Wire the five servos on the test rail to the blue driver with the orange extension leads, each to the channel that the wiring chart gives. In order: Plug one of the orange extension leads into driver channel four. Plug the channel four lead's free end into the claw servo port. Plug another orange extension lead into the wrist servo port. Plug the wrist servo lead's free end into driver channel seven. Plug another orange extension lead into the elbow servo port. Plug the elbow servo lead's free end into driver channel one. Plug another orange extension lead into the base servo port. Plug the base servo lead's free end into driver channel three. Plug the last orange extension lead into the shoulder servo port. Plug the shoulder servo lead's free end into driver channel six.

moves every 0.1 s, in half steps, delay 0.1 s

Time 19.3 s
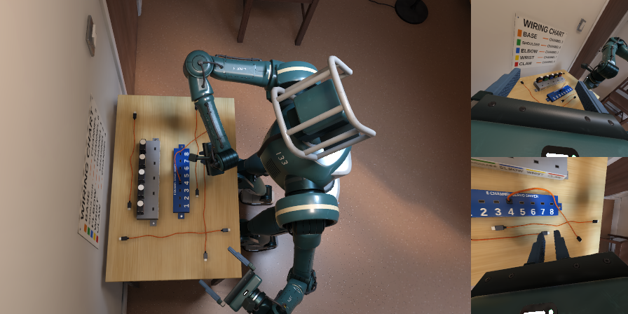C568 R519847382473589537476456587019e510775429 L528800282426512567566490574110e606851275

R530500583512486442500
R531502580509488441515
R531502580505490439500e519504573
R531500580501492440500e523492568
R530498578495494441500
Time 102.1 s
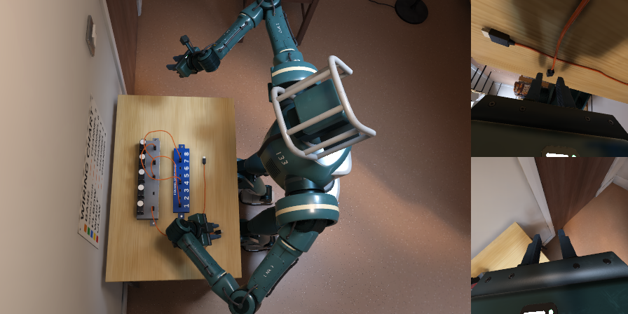C568 R486836469439570537552499585034e571786503 L537872318565575513479501598028e553820257

hold
hold
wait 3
L502506499
L503510498499500503472
L502508499
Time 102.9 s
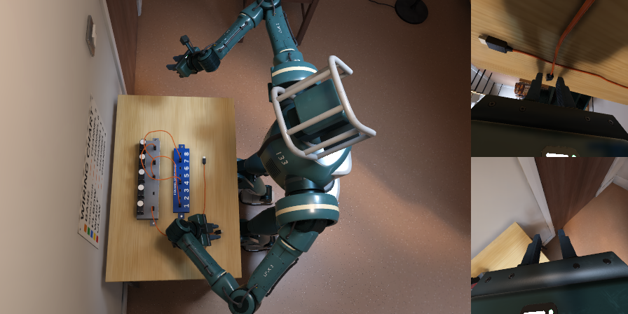C568 R486836469439570537552499585034e571786503 L537874318565575513480500598027e553821257

hold
hold
L500498500
L501476502
L499450503499500503500
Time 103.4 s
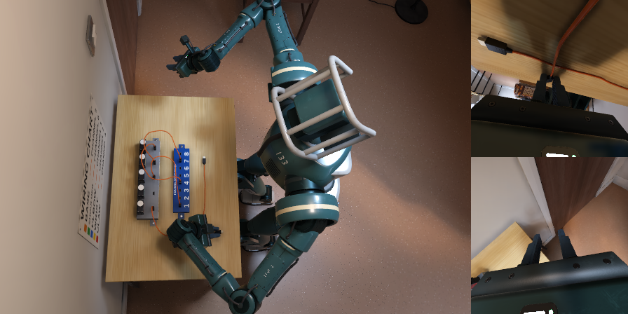C568 R486836469439570537552499585034e571786503 L537874318564576513480500598013e553821257

L492430513497506521500e483454485
L485422524495512539500e473444489
L479428540492516550500e467458505
L471442550493518555500
L465458556495518558500
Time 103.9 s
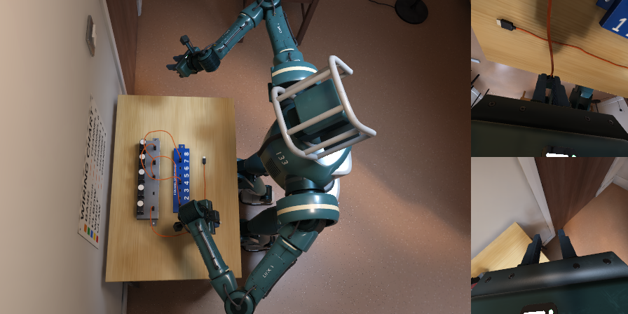C568 R486836469439570538552499585034e571786503 L533855325538592504490500599013e548811255

L462470559498518559500e453472531
L458484561501520559500e454472535
L456494560502520561500
L456502560505520562500
L455508558507520562500
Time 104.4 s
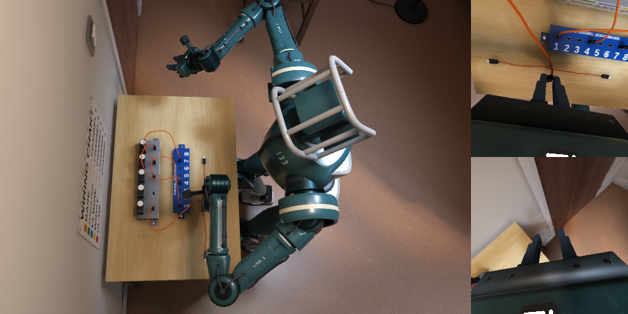C568 R486836469439570538552499585034e571786503 L522850341483599501508500600013e536806265

L450516555509518561500
L443524552512518559500
L436538542513518556500e522546500
L435548528512518552500e534548487
L452544515507512536500
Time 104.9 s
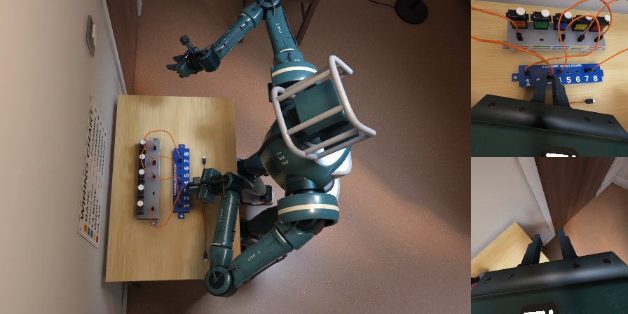C568 R486836469439570537552499585034e571786503 L507857355436575517524499597013e535814270

L473532506504506517500
L487520502502502506500
L493512497
hold
hold
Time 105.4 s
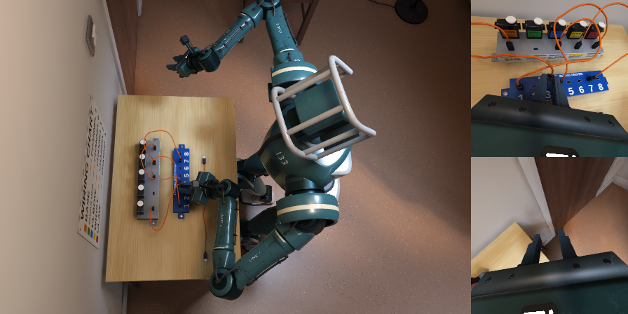C568 R486836469439570537552499585034e571786503 L501863356427565522529500596012e539819269

hold
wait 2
L503500501500482500500
L504502499501466502500
L507502500499458503500
L506502498499460503500
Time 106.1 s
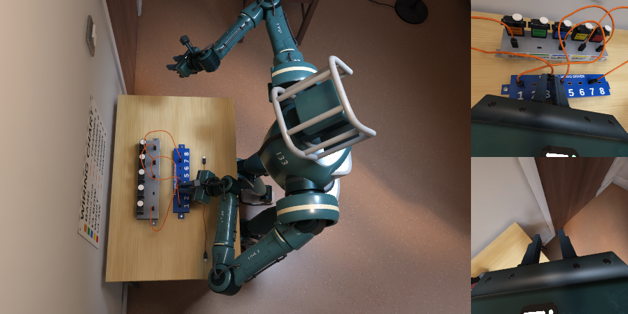C568 R486836469439570538552499585034e571786503 L502863356425565513516500599012e538822274

L504502499499476503500
hold
L501500502
hold
hold
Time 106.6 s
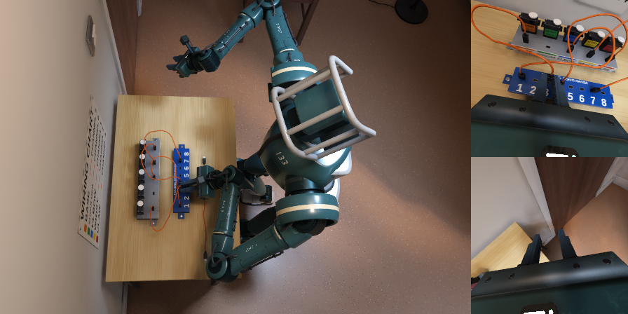C568 R486836469439570537552499585034e571786503 L503863356423564498498500600012e537828282

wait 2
L500502500
L500508500
L502512499503498501500
L502510499
L500510500
L498510501
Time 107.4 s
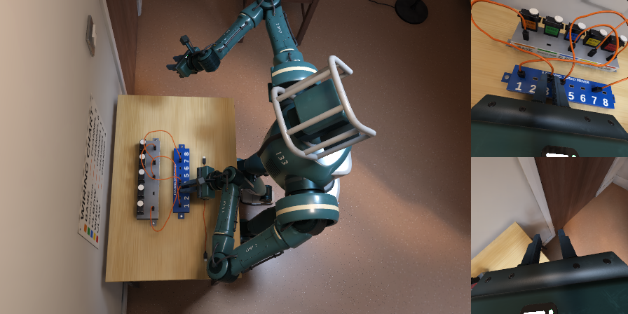C568 R486836469439570537552499585034e571786503 L503865356423564498497499600012e537828282

L498510501
L498510501
L500510500
L500512500
L502514499
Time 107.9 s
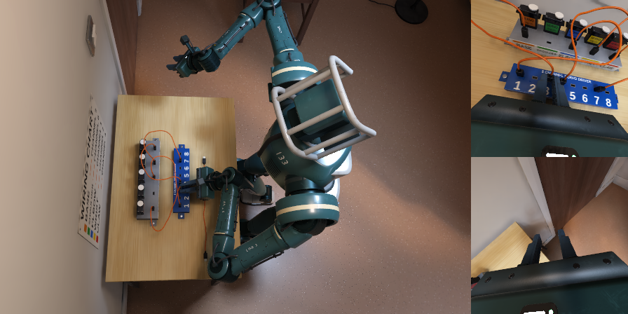C568 R486836469439570537552499585034e571786503 L503867356423563498497499600012e538829282

L502516499
L502518499
L502518499
L502514499
L502514499
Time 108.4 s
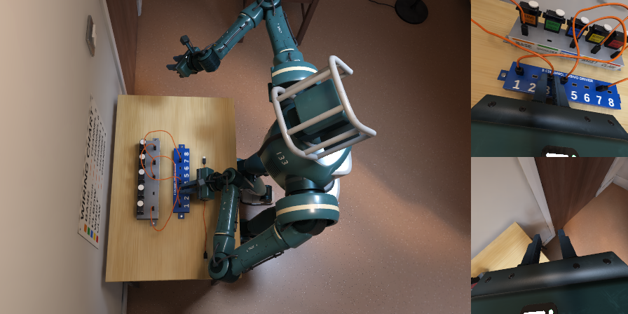C568 R486836469439570537552499585034e571786503 L503869356422562498497499600012e538830282

L502516499
hold
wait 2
L500508500
L500500500
L498498501
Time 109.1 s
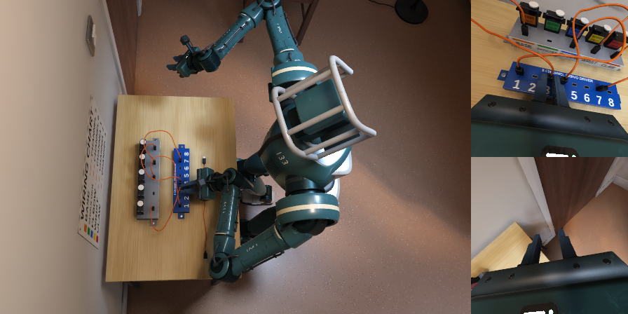C568 R486836469439570537552499585034e571786503 L503869356422562498497499600012e538830282

hold
hold
hold
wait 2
L498498501498502501510
L498498501498502501507
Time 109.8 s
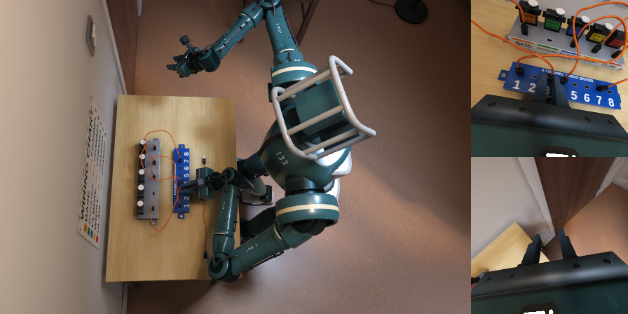C568 R486836469439570537552499585034e571786503 L503869356423564498497499600012e538830282

L500500500500500500500
L504498499
L512492500
L521484498
L532474501
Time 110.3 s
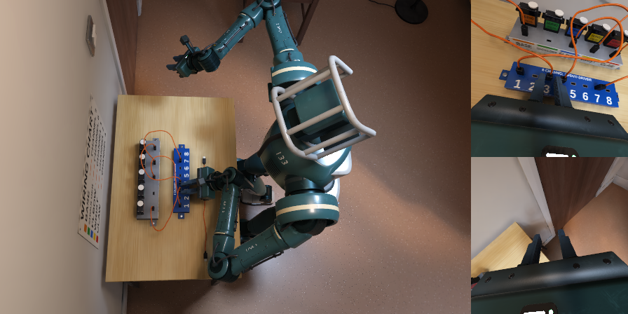C568 R486836469439570537552499585034e571786503 L504867356423564498498500600019e538829282

L539464501502498499500
L542450501516496492500
L539440501531490482500
L524442504542484473500
L510450512547478467500
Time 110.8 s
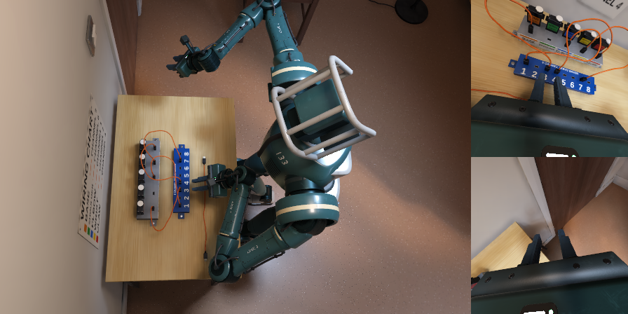C568 R486836469439570537552499585034e571786503 L514854356429571505492484598019e539830281

L506464524547472462500
L511476536546470460500
L511486543542466463500
L512494547541462464500
L513498549538458463500e498516537
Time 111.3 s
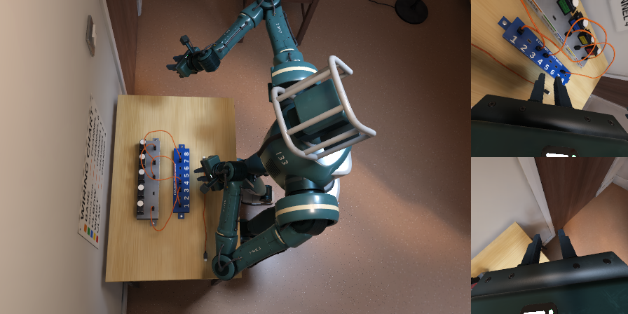C568 R486836469439570538552499585034e571786503 L517847365453585523455455577019e542835285

L515500548536456464500e487496523
L512500547536456467500e498508525
L515504548537456466500
L516506549539458465500
L515510548539458465515
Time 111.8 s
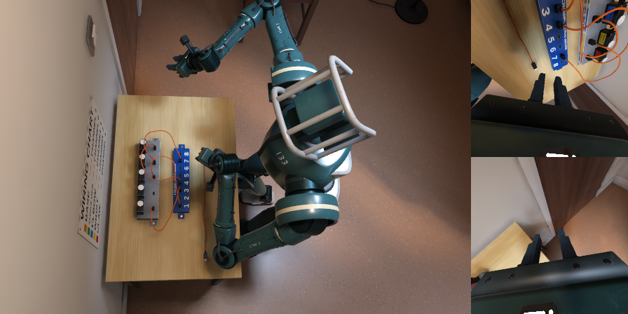C568 R486836469439570537552499585034e571786503 L520847378470588538416457533019e543840295

L511520543539460465500
L510532537541464464500
L508546523540470459500
L504554509537474459500
L501546502525482472500
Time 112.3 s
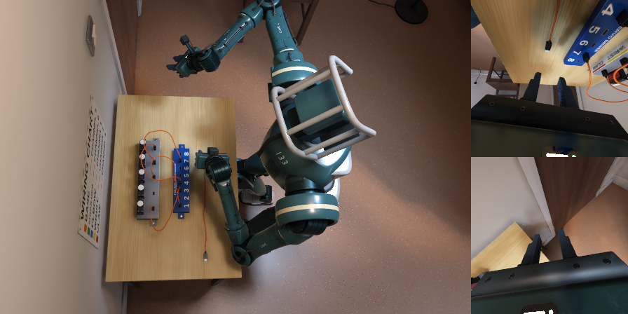C568 R486836469439570537552499585034e571786503 L523855388485577561401488490034e559852299

L500532500513492487500
L500518500505498497500
L500510500502500499500
hold
hold
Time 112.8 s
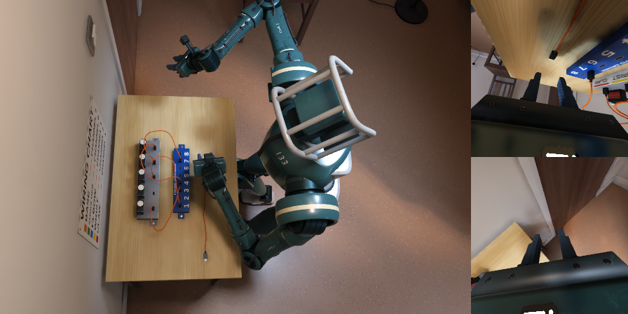C568 R486836469439570537552499585034e571786503 L523861388488573568401500484034e568856296

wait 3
L501522497503500501494
L501544497504502499500
L501552497504502499500
L499548498504502499500e526506492
L501532497
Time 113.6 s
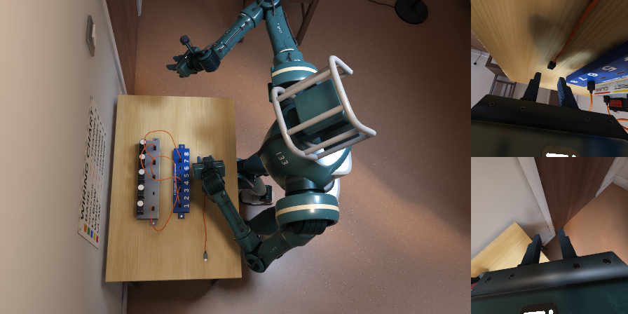C568 R486836469439570537552499585034e571786503 L523869387489571570401500485034e572856293

L499512498
L500502500
hold
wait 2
L500500500
hold
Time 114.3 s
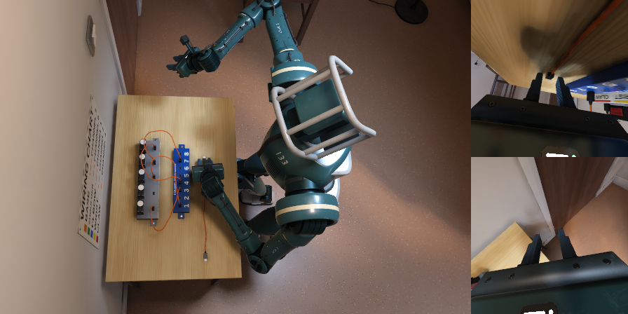C568 R486836469439570537552499585034e571786503 L523873387490570571401500485028e574857293

hold
L501504497496500501500
L501506497493500500472
hold
L499502498
hold
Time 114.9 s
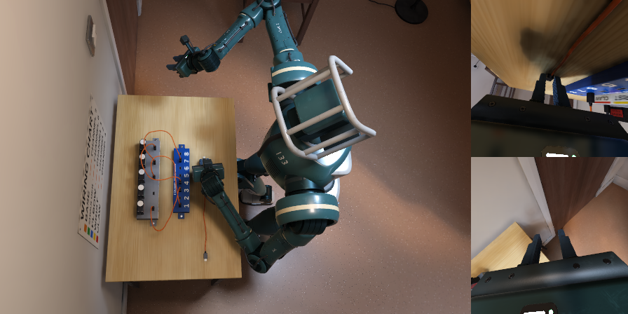C568 R486836469439570537552499585034e571786503 L523874387490572568401500485013e574857293

hold
hold
L500496500
L500476500
L500448500496504501500
L497422495482518498500
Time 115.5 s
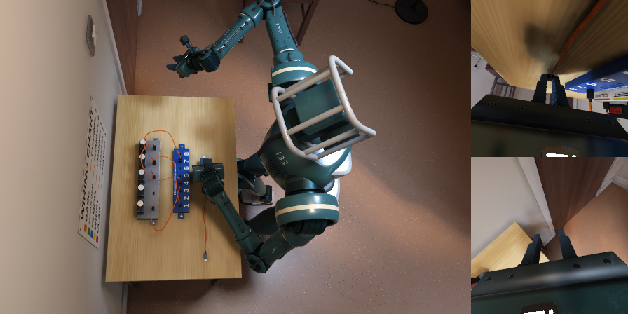C568 R486836469439570537552499585034e571786503 L523870387490573568401500486012e573857293

L494408487467534498500
L488410474460544500500
L484422460454548504500e365408517
L473438451454550506500e370382492
L460452447454548511500e390370481
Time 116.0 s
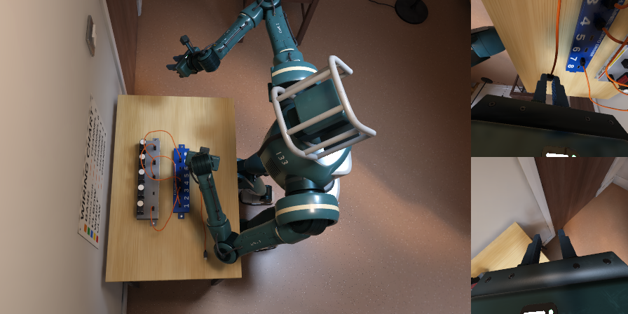C568 R486836469439570538552499585034e571786503 L520848380508591540402499521012e544842299

L453468447456548517500e415370479
L448480446457550521500e435374481
L446490447460550524500e452378481
L443494449464550529500e466384484
L442496452467548534500e480400484
